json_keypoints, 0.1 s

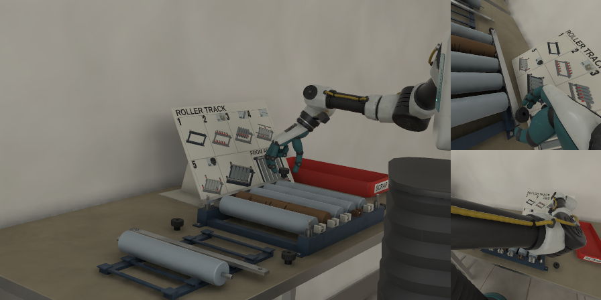R 435 -611 94, -1 0 -100, 95 33 -1, 47, tips 15 15 124, 24 77 125, 6 78 125, -10 41 66, -22 40 59. Base. Camera 189 1366 532, 21 -96 -19, -97 -22 5
{"arm": {"points": [436.2, -610.8, 214.2, 403.5, -622.2, 94.5, 467.1, -600.3, 93.9], "thumb": [15.1, 15.5, 124.2], "index": [23.6, 77.5, 125.4], "middle": [6.2, 78.1, 124.7], "ring": [-9.9, 40.6, 65.5], "little": [-21.9, 39.7, 58.9]}, "base": [0.0, 0.0, 0.000]}

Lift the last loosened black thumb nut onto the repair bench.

{"arm": {"points": [433.8, -609.5, 214.4, 400.3, -609.9, 94.4, 467.3, -609.3, 94.4], "thumb": [15.2, 15.2, 124.3], "index": [23.6, 77.4, 125.4], "middle": [6.2, 78.0, 124.7], "ring": [-9.9, 40.5, 65.0], "little": [-20.9, 38.7, 59.9]}, "base": [-0.1, -0.1, 0.000]}
